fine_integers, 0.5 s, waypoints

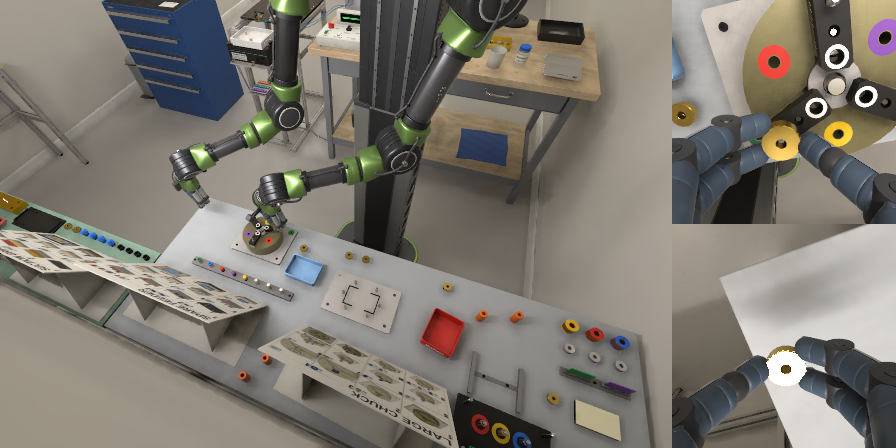R 421 -513 915, 0 0 -100, 8 100 0, 16, tips 0 -18 145, 12 16 146, -12 16 146. L 382 -190 941, 0 0 -100, -16 -99 0, 17, tips 0 18 145, 12 -17 146, -12 -17 146. Base. Camera 798 337 1808, -48 -32 -81, -50 86 -4
42136,-51338,91523,1297,31377,-22,1645,0,-1766,14485,1152,1575,14618,-1151,1603,14573,38160,-19042,94062,-31313,2519,20,1746,0,1753,14486,1151,-1702,14615,-1152,-1705,14606,0,0,0

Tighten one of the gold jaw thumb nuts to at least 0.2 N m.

42120,-51363,91507,1297,31377,-20,247,0,-915,14179,1151,749,14327,-1152,739,14283,38195,-19109,94126,-31313,2519,20,246,0,651,14069,1152,-771,14338,-1152,-904,14306,16,-13,0
